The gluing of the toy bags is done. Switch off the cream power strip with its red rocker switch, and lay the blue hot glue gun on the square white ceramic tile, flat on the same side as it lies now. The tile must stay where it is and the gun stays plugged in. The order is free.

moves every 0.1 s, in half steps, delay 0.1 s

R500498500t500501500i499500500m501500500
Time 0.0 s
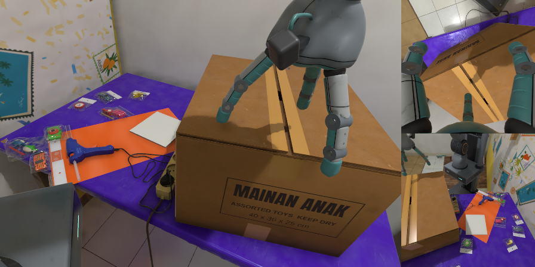C537 R532540314500600500464500593142t500418647i571541647m429541647e465452282

R487498506500498500500t500512500i490494500m510494500
R466498515500496500500
R435498529500492500500t500510499i491495499m509495499
R411496540500488500500t500507499i491495499m509495499
R392496549500486500500t500506500i490495500m510495500
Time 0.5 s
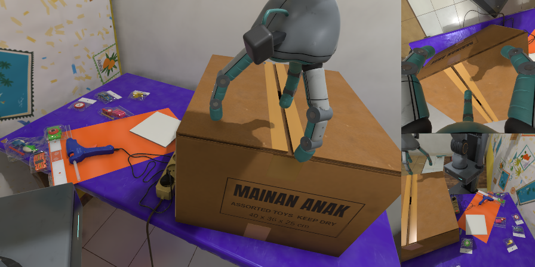C537 R523540318500600500461500592119t500432646i558533647m442533647e459450281

R382496554500484500500t500505500i490494500m510494500
R380496554500484502500t500506500i489494500m511494500
R380496554500484502500t500507500i491494500m509494500
R380498554500484502500t500508500i496497500m504497500
R378502557502484502500t500509500i497498500m503498500
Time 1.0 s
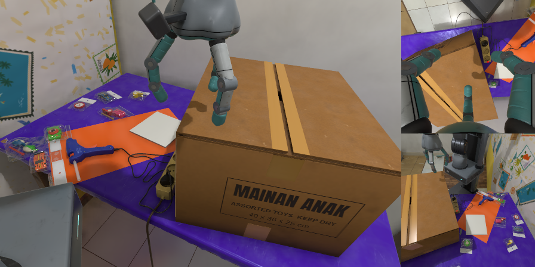C537 R497540330501600499450501587090t500443647i544525647m456525647e446447279

R380508556502482502500t500508500
R382516556502482502500t500504500i488494499m512494499
R384528556500482502500i499500500m501500500
R387540558500482502500t500508499i492495499m508495499
R391552557500482502500t500502500i505503500m495503500
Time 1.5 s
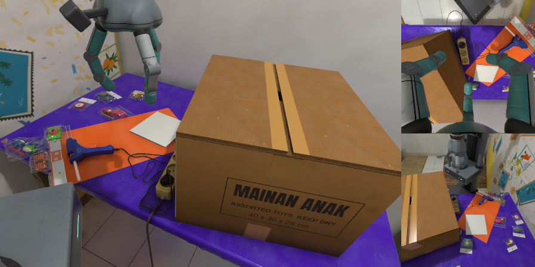C537 R472544343501600499439501579076t500451646i538522646m462522646e441447280

R396562554502482502500i504502500m496502500
R402572552503484504500
R408580549503484504500
R414588548500484502500t500499500
R418592547500484502500
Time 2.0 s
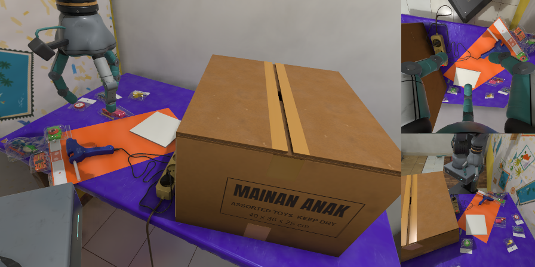C537 R451560355501600500429501571081t500451646i542524646m458524646e439449293

R422596547500484502500
R423598545502484502500
R423600545502484502500
R423600545502484502500
R425598544502484502500
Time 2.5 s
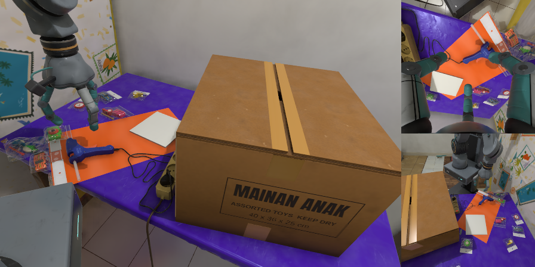C537 R433581365501600499421501562081t500451646i542524646m458524646e434458315

R429594542502484502500
R440580536502486502500
R453562526502490502500
R470538518
R485518508
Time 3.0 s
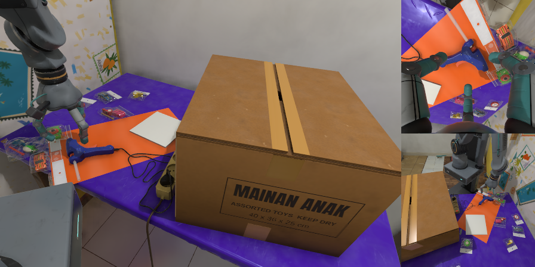C537 R421598372500600500416500554081t500451646i542524646m458524646e426469330

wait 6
R502498498
hold
hold
R502498500
hold
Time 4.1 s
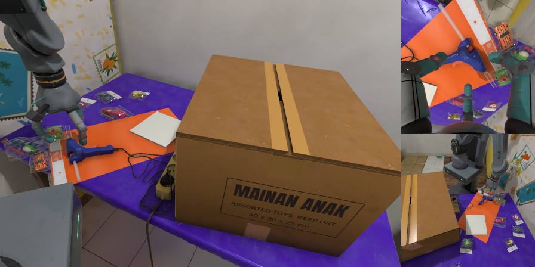C537 R421598373500600500416500554081t500451646i542524646m458524646e426469331

hold
R502512498500498500500
R502532498
R502556498
R502570500
R502568500
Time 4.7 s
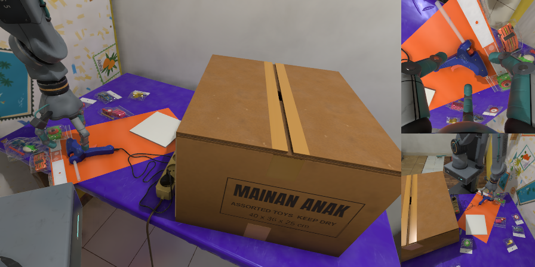C537 R421608373500600500415500553081t500451646i542524646m458524646e426474336

R502556500500500500500
R502534498
R502516498
hold
Rt500501500i499499500m501499500
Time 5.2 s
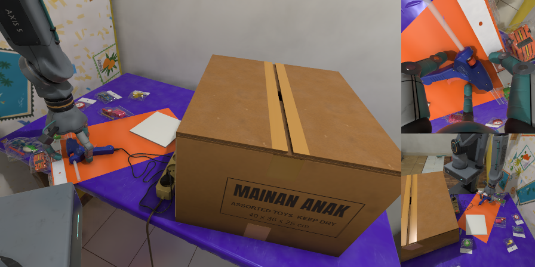C537 R421614373500600500415500553081t500451646i542524646m458524646e425480341

Rt500505500i496498500m504497500
hold
Rt500505500i496498500m504498500
Rt500505500i496498500m504498500
Rt500505500i496498500m504498500
Rt500505500i496498500m504498500
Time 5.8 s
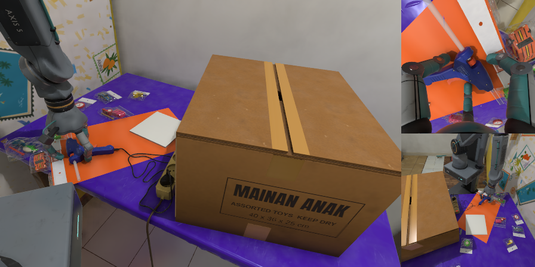C537 R421614373500600500415500553069t500458647i537521646m463521646e425480341

Rt500505500i496498500m504498500
Rt500505500i496498500m504498500
Rt500505500i496497500m504498500
Rt500505500i496497500m504498500
Rt500505500i496497500m504498500
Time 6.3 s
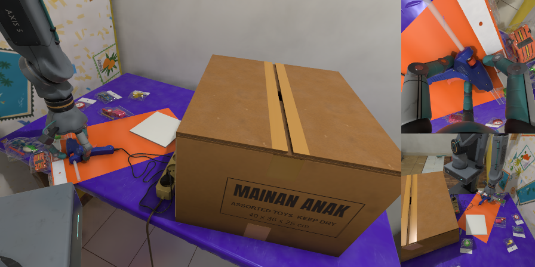C537 R421614373500600500415500553054t500466647i531518646m469518646e425480341

Rt500505500i496498500m504498500
Rt500499500i501500500m504498500
Rt500504499i495497499m504498499
Rt500511496i486492495m512493495
Rt500518494i478487491m519489492
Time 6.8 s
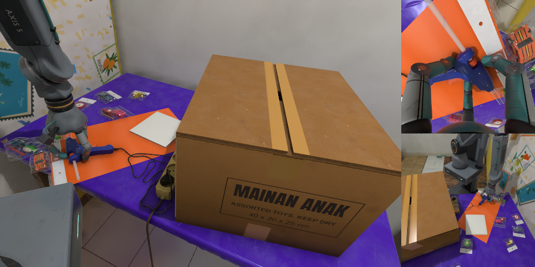C537 R421614373500600500415500553050t500468647i530517647m472516646e425480341

R500488500t500518493i477486490m521489491
R500474500t500516494m519491492
R500456500i477485490m519492493
R500444498m519493493
R502442498
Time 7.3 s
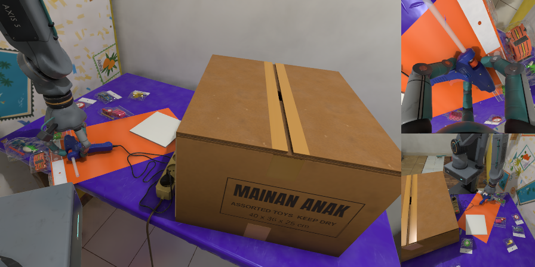C537 R421610373500600500415500553045t500471646i529517646m474513645e425475337

R502450498
R502466500
R500482500
hold
hold
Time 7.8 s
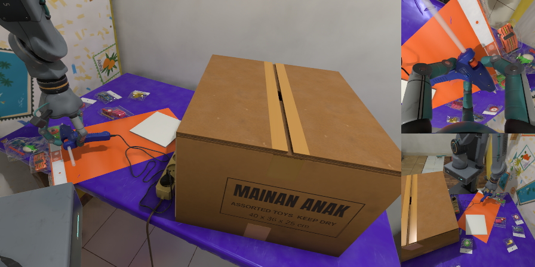C537 R421602373500600500415500553045t500471646i529517646m474514645e426471333

Ri477485490m519494493
hold
R515498504500496500500
R534498516500492500500
R563498530500486500500
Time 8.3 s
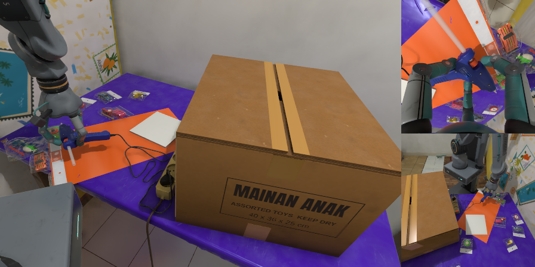C537 R422602373500600500415500552045t500471646i530517646m475514645e427471334

R586498543500482500500
R606498550500478500500
R614498555500476500500
R619498557500474500500i478485490m519495493
R619496559502474500500
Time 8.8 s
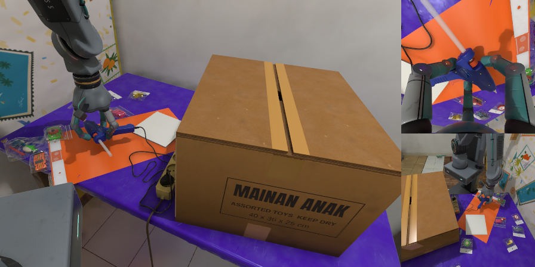C537 R442602383500600499408500539045t500471646i530516646m475514645e441476338

R619496557502474498500
R617498557502474498500
R612504554500476498500
R606514552500476500500
R582530539502482500500
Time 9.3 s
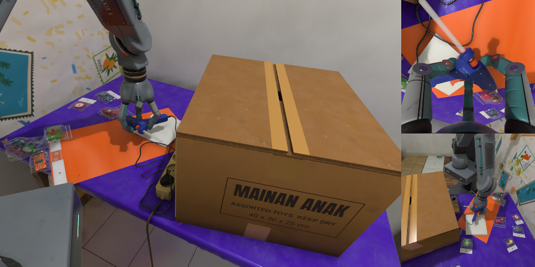C537 R467602395500600499402500520045t500472646i531516646m476515645e455484343

R554548525502488500500t501515494i476487490m517494493
R526552511
R508544503t501514495i477488491m516494494
R502528500t500507498i489493497m508497498
Rt500499500i500499500m501500500
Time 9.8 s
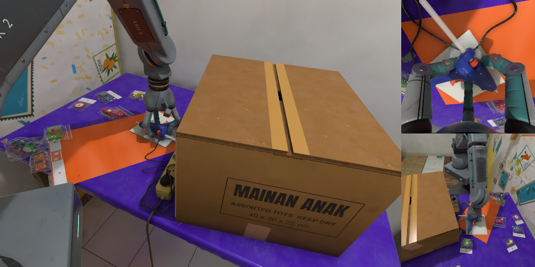C537 R477613400500600500401500513045t500472646i531517646m475515646e460493348

Rt500497500i502501500m498501500
Rt500495500i503501500m497502500
Rt500486500i509505500m489506500
Rt500485500i511507499m485508500
Rt500489501i506505500m489506501
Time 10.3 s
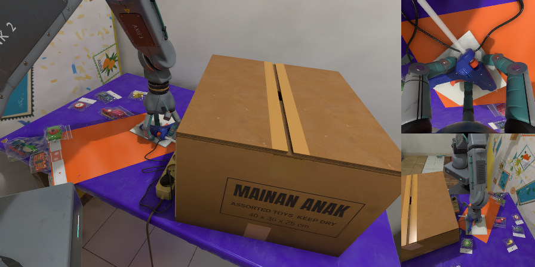C537 R477613400500600500401500513068t500459646i539521647m466520646e460494348

Ri501502500
hold
hold
hold
R500474498t500505500i496498500m504497500
R500446498500500498500
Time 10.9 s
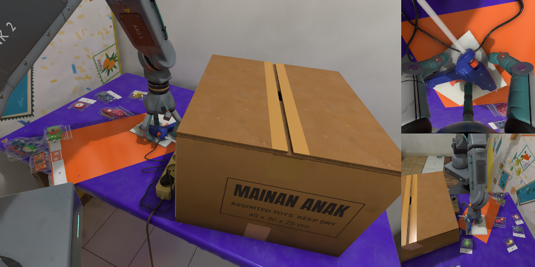C537 R477613400500600500401500514075t500455647i540523647m461523647e460493348

R502416488499502490500t500505500i496498500m504497500
R505406475498504482500t500506500i496498500m505497500
R511424458494506471500t500506500i496497500m505497500
R515450448493508461500t500506500i496497500m505497500
R522478439490510457500t500506500i496497500m505497500
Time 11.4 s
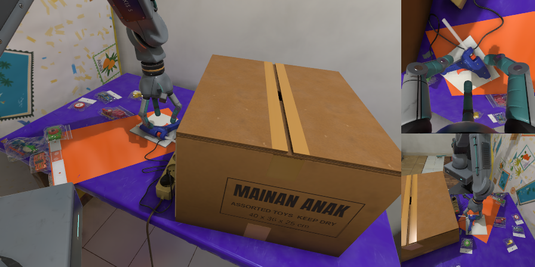C537 R479597394515599497403515516059t500464647i534519647m468518647e454481340

R525492434492510457500t500506500i495498500m505497500
R533504431492508459500t500506500i495498500m505497500
R537510430493508461500t500506500i495498500m505497500
R536514439493506467500t500506500i496497500m505497500
R532512449495506474500t500506500i496497500m505497500
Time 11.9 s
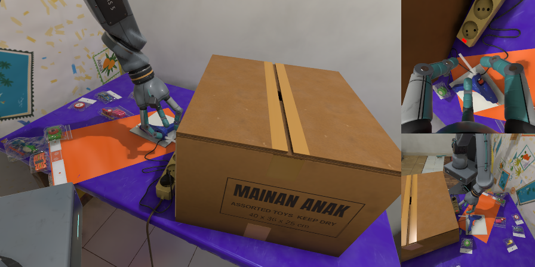C537 R486597380542590490412544521042t500474647i527516647m475514647e450478339

R518508469496504484500t500506500i496497500m505497500
Rt500506500i495498500m505497500
R501500496t500506500i495498500m505497500
Rt500506500i495498500m505497500
Rt500506500i496497500m506497500
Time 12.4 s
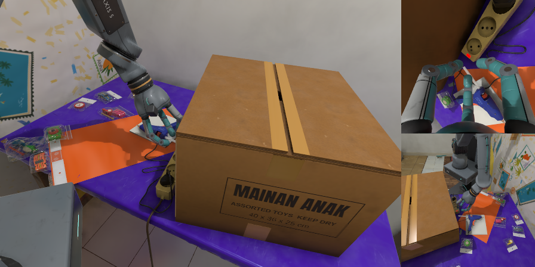C537 R489598376548587488416550521025t500483647i520512647m482510647e449479339

Rt500506500i496497500m506497500
Rt500505500i496497500m506497500
Ri495497500m506497500
Ri495497500
Ri496498500m503498499
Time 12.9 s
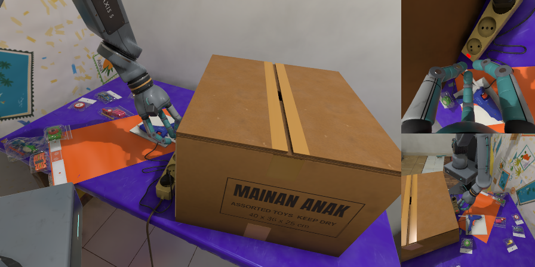C537 R489598376548587487416550521009t500490647i514508647m491506647e449479340

Rt500506500i497499501m501499501
Rt500523494i499502505m499500504
Rt500534489i499504507m491504508
Rt500534485i501505506m495502506
Rt500522489i499502503m497501503
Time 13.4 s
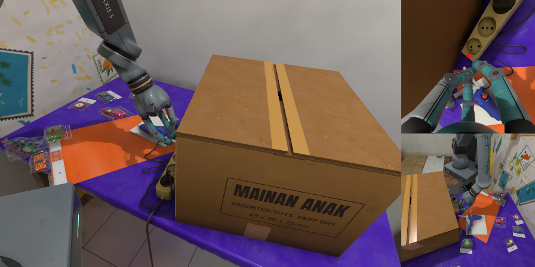C537 R489598376548587487416550521022t500521638i513512654m484509655e449479340

Rt500510494m501499501
Rt500505496i497499500m502499500
Rt500498501i496497496m504498497
Rt500484511i496495485m505497485
Rt500475515i502497467m501500467
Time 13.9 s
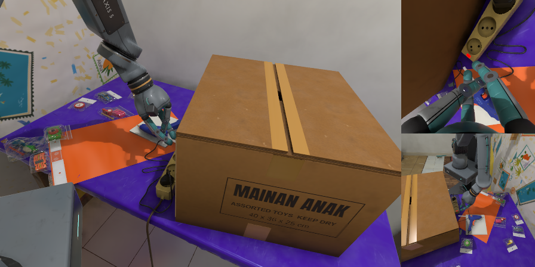C537 R489598376548587488416550521017t500527635i507508650m490505651e449479340

Rt500472513i506500460m497502459
Rt500480508i508504471m493505471
Rt500484507i503504481m497505484
Rt500494501m497503493
Ri502502497
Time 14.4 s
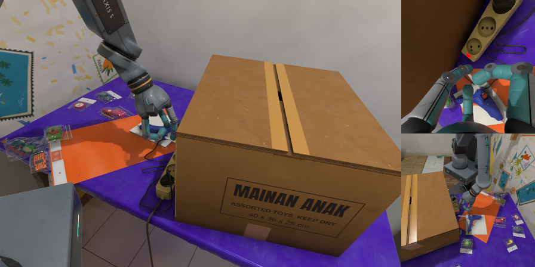C537 R489598376548587488416550521008t500501647i515509610m485509611e449479340

R504500497
R517510492m499501499
R532522486
R536534485
R528536486
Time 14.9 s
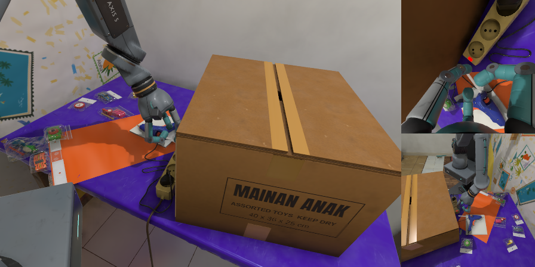C537 R493601374548587487416550522010t500500647i516510609m484510608e452480340

R511532492
R498524498
R490518501
R488514502
R492508501
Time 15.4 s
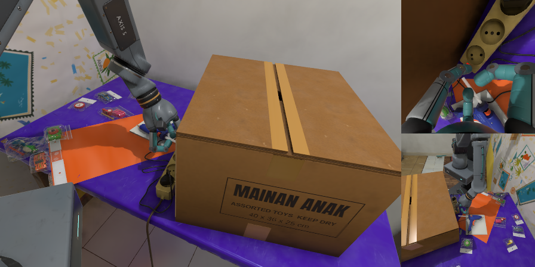C537 R493606374548587488416550522011t500498647i516510609m483510608e453484343

R496504499t500502499
R498484498
R492460499t500504498
R474436505t500502499
R451426511
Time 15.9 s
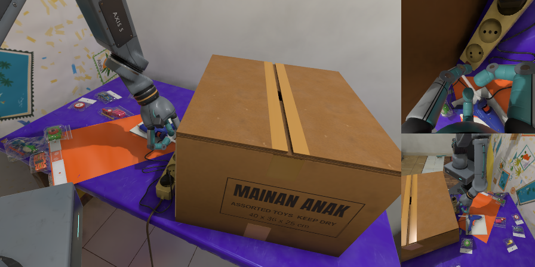C537 R491602374548587488416550521010t500501646i516510609m483510608e451481341

R429424516
R418428519500500500500t500499501
R425440516
R443456512
R469474506
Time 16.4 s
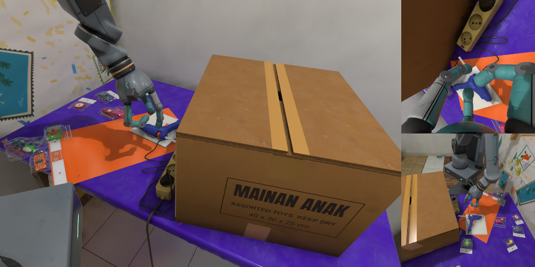C537 R476588378549587488416550521010t500500647i516510609m483510608e441473335

hold
hold
hold
hold
Rt500488504i503501511m497502511
Rt500465508i518510531m483510531
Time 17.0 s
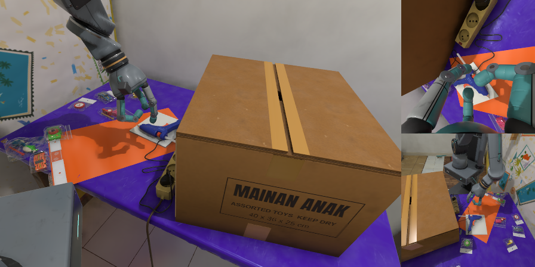C537 R474586378548587488416550521012t500497648i517510611m483510611e440472335

Rt500442505i540523537m460523537
Rt500438497i548528525m452528525
Rt500457494i534520509m465520509
Ri516509500m484509500
Rt500488496i508504499m492504499
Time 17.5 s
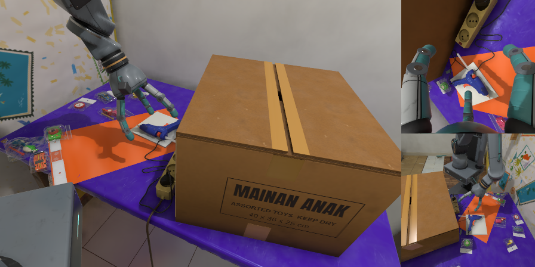C537 R474586378548587488416550521137t500425650i567539648m433539647e440472335

Rm496502499
hold
hold
hold
hold
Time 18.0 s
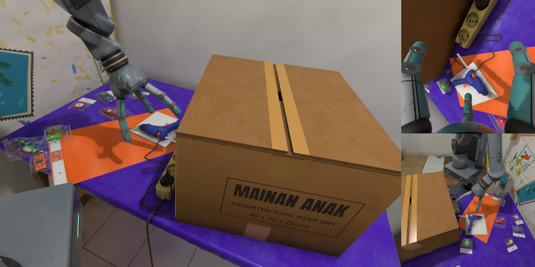C537 R474586378548587488416550521142t500418647i571541647m429541647e440472335

hold
hold
hold
hold
hold
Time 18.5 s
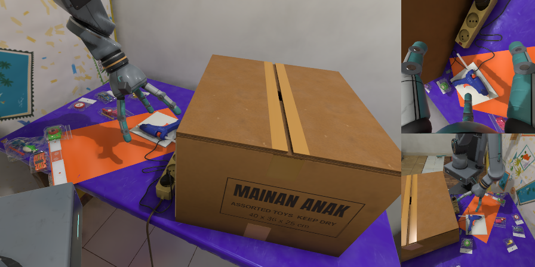C537 R474586378548587488416550521142t500418647i571541647m429541647e440472335

done
